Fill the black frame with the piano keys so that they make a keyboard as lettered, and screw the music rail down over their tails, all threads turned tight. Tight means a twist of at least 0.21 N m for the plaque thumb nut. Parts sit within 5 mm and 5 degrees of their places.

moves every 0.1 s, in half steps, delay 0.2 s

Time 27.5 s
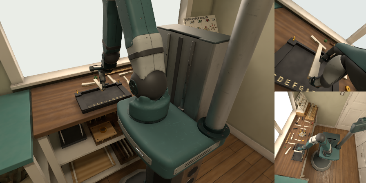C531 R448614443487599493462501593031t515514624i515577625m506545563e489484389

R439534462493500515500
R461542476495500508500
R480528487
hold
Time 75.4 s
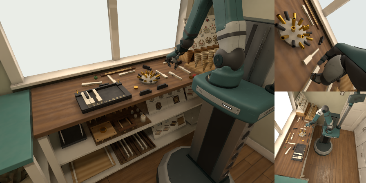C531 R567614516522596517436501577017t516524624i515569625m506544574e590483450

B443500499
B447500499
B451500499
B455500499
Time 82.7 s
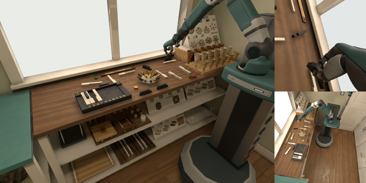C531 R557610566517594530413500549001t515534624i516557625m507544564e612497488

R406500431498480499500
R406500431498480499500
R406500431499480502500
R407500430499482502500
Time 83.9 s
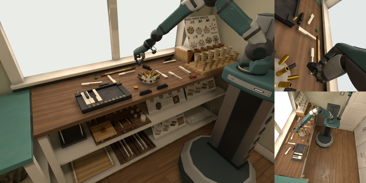C531 R498610522503594533400501507001t515534624i516557625m507545563e587508473

R438562452499490502500
R463570469499494502500
R485560486
R496534495
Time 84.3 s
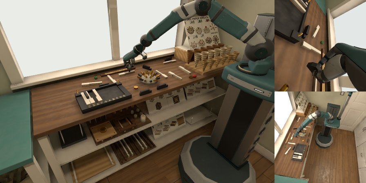C531 R482620511500595532400501499001t515534624i516557625m507545563e577520471

hold
hold
hold
hold
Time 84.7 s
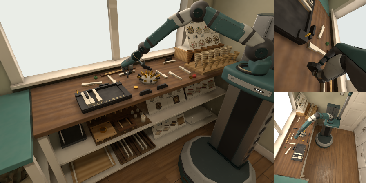C531 R481626510500595532400500498001t515534624i516557625m507545563e576523471

hold
R502500501
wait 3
R502484504
R509468508502500501500
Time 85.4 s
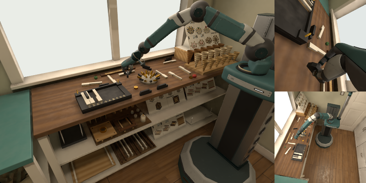C531 R481626510499595532400500498001t515534624i516557625m507545563e576522471

R530462519504500500500
R549464531504502500500
R558476539504504500500
R560488540504504500500
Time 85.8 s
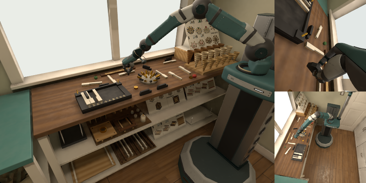C531 R486620513499594535400500498001t515534624i516557625m507545563e581515471

R553496536504504500500
R541498528504504500500
R523500517
R507500507501500498500t502511496
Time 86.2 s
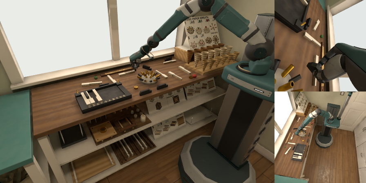C531 R498617521499593538400499502001t515534624i516557625m507545563e586509474

R501500503
hold
B501500500
B509500500
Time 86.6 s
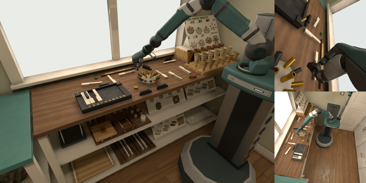C531 R499617522500592539400499502001t516535624i516557625m507545563e587509474

B524500501
B538500503
B543500504
B538500503
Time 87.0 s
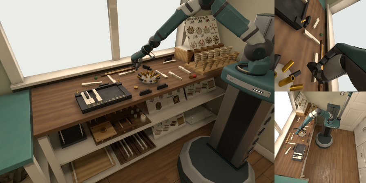C531 R494617519500592538400499502001t516535624i516557625m507545563e578509469

B525500502
hold
hold
hold
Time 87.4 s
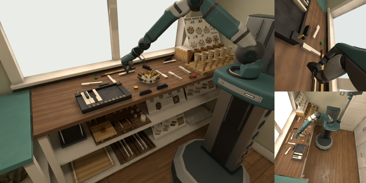C531 R481618510500592539400499501001t516535624i516557625m507545563e569509463

hold
hold
hold
R503526499502498501500
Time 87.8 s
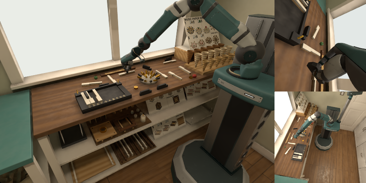C531 R481618510500592539400499501001t516535624i516557625m507545563e569509463

R501556498504496500500
R499570497504496500500
R501566498503496502500
R502554497503498502500
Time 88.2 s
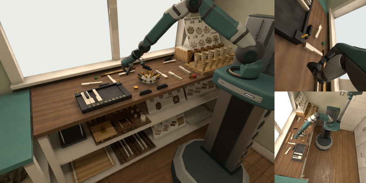C531 R481625510499592540400499499001t516535624i516557625m507545563e565515464

R501538498t501508498i501493498
R500520500t500503499i500498499
Rt500499500i500501500
Rt500497500i500503500
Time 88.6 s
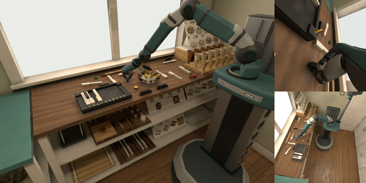C531 R481636510498591542400498498001t516535624i516558626m507545563e562520466

Rt500495500i500505500
Rt500492500i499509500m500499505
Rt500495500i499507500m500499504
Ri499504500m500499508
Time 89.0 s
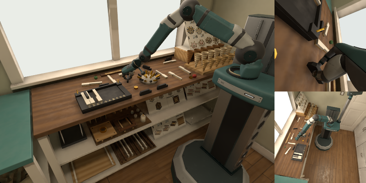C531 R481636510497591542400498498007t515531624i516562626m507545563e562520466

R500498500m500500504
R500486500m500501504
R500470500t500494500i500505500m500500502
R501454498t500482500i500517500m500500502
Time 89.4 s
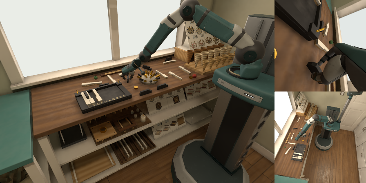C531 R481636510497591542400498498013t515527624i515567626m507544570e563519466

R501444498t500471500i500528500m499500502
R500448500t500475500i500524500m499500503
R500460500m500500502
R500478500
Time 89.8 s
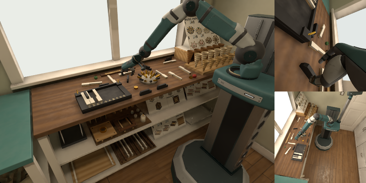C531 R481625510497591542400498498045t515506625i515589626m506544572e567512464

hold
hold
hold
hold
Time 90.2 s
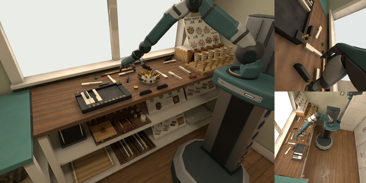C531 R482621510497591542400498498059t515496624i515597626m506544574e568511463

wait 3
B502500500
R498500499 B508500500
B517500500
B527500501
B536500501
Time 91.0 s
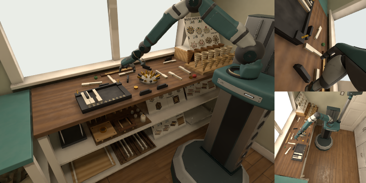C531 R480621509497591542400498498059t515496624i515597626m506544574e564511461

B543500501
B550500501
R500500500 B556500501
B561500500
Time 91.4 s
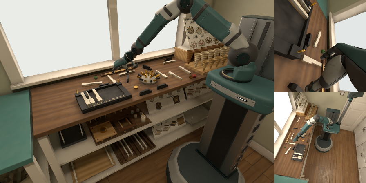C531 R465621500497591542400498498059t515496624i515597626m506544574e549511452

B565500500
B567500500
B569500501
B569500501
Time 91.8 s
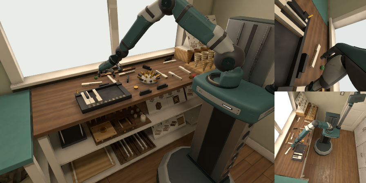C531 R442621486497591542400498498059t515496624i515597626m506544574e525511437

B568500501
B565500500
B561500500
B556500500
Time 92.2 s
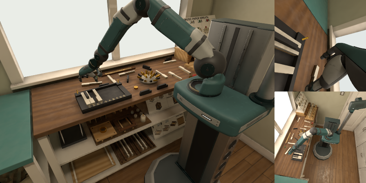C531 R416621470497591542400498498059t515496624i515597626m506544574e500511422

B551500500
B544500500
B536500501
B527500501
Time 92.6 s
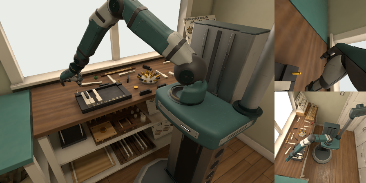C531 R396621457497591542400498498059t515496624i515597626m506544574e480511410

B519500500
B510500500
hold
hold
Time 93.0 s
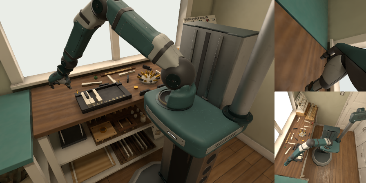C531 R386621451497591542400498497059t515496624i515597626m506544574e473511405

hold
hold
hold
hold
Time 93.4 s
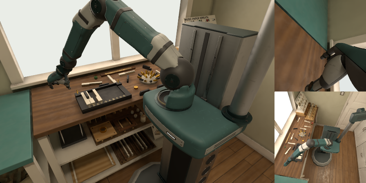C531 R386621451497591542400498497059t515496624i515597626m506544574e473511405

R524484515496510502500
R546472532491520506500
R569478548487528509500
R584492558485536509500
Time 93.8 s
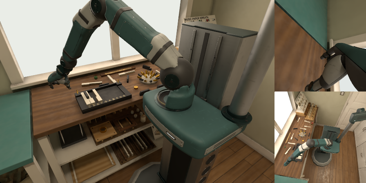C531 R390619453498592540400497503059t515496624i515597626m506544574e476507406

R589498561485538512500
R591500562485540512500
R593500563485540512500
R593500566487540513500
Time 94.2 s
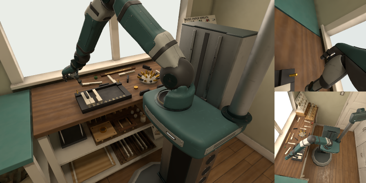C531 R407617465499595530405490529059t515496624i515597626m506544574e485502411

R593500566487540513500
R594500564486540515500
R594500564488542516500
R594498564489542517500
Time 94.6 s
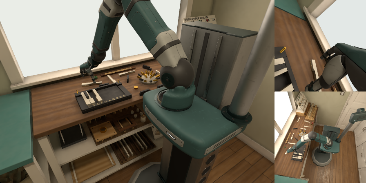C531 R427617478496598520420485558059t515496624i515597626m506544574e493499416

R595500562490540515500
R597500563490540515500
R597500563489542517500
R595500562491542518500
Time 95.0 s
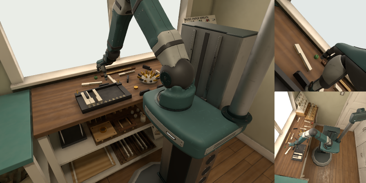C531 R446617490489598514444482581059t515496624i515597626m506544574e502498422

R595500562494540517500
R597504561494540517500
R593516559494538517500
R585530553495536516500
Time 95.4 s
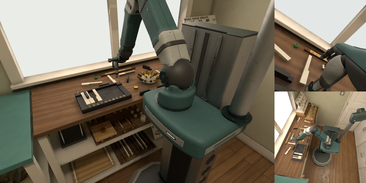C531 R466617504479597512475483595059t515496624i515597626m506544574e510499427

R558546536498524511500
R532554517500512504500
R513536506
hold
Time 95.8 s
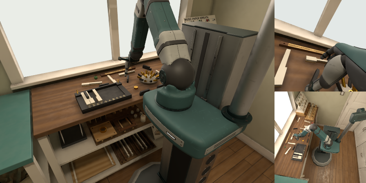C531 R480625513472595514498485599059t515496624i515597626m506544574e514506436

R503500499
hold
R502504501
R504520500502502501500
